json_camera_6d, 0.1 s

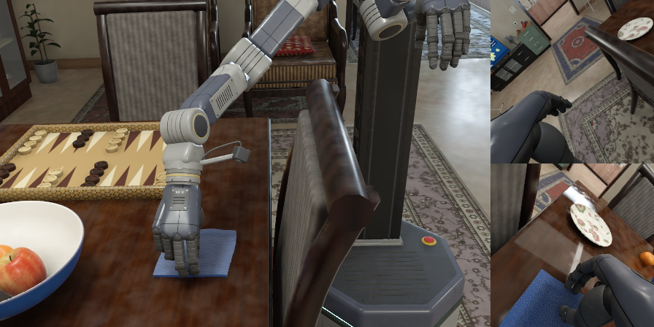R -93 173 869, 5 88 46, -10 47 -88, 24, tips 15 26 124, 24 65 125, 6 65 125, -10 40 66, -21 39 60. L 331 -201 898, 5 88 47, 4 -47 88, 96, tips 15 12 123, 21 -106 124, 4 -106 125, -13 -107 122, -28 -104 102. Camera 1316, -5 -88 -47
{"right": {"position": [-0.093, 0.173, 0.869], "rotation": [0.994, 0.004, -0.111, -0.100, 0.467, -0.879], "gripper": 0.024, "thumb": [0.015, 0.026, 0.124], "index": [0.024, 0.065, 0.125], "middle": [0.006, 0.065, 0.125], "ring": [-0.010, 0.040, 0.066], "little": [-0.021, 0.039, 0.060]}, "left": {"position": [0.331, -0.201, 0.898], "rotation": [-0.998, 0.024, 0.059, 0.041, -0.471, 0.881], "gripper": 0.096, "thumb": [0.015, 0.012, 0.123], "index": [0.021, -0.106, 0.124], "middle": [0.004, -0.106, 0.125], "ring": [-0.013, -0.107, 0.122], "little": [-0.028, -0.104, 0.102]}}

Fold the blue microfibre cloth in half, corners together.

{"right": {"position": [-0.092, 0.173, 0.869], "rotation": [0.994, 0.004, -0.111, -0.100, 0.472, -0.876], "gripper": 0.024, "thumb": [0.015, 0.027, 0.124], "index": [0.024, 0.066, 0.125], "middle": [0.006, 0.066, 0.125], "ring": [-0.010, 0.040, 0.067], "little": [-0.021, 0.039, 0.060]}, "left": {"position": [0.330, -0.200, 0.897], "rotation": [-0.998, 0.024, 0.059, 0.041, -0.471, 0.881], "gripper": 0.096, "thumb": [0.015, 0.012, 0.123], "index": [0.021, -0.106, 0.124], "middle": [0.004, -0.106, 0.125], "ring": [-0.013, -0.107, 0.122], "little": [-0.028, -0.104, 0.102]}}
